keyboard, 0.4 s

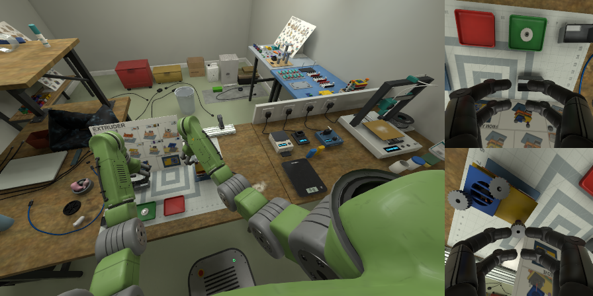R -152 667 469, -8 99 8, -71 0 -70, 19, tips 19 -18 130, 18 17 131, -18 10 128, -18 -10 127. L -384 640 332, 0 100 0, -96 0 -28, 22, tips 18 19 131, 18 -19 130, -18 -19 130, -18 18 130. Base. Camera 777, 0 78 63, 100 0 0

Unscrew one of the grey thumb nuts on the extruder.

R> a4 s14 q51 x15 thumb 0 6 -2 index 0 -6 -3 middle 0 -7 -2 ring 0 7 -2
